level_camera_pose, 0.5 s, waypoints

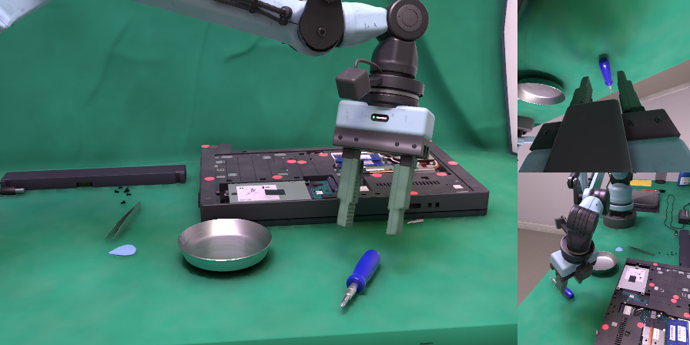R 115 281 616, -17 93 -33, 90 0 -43, 43. Camera 337, -1 34 94, 100 2 0
R529570404483593467590500457043

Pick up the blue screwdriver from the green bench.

R530572404484593466590500457040
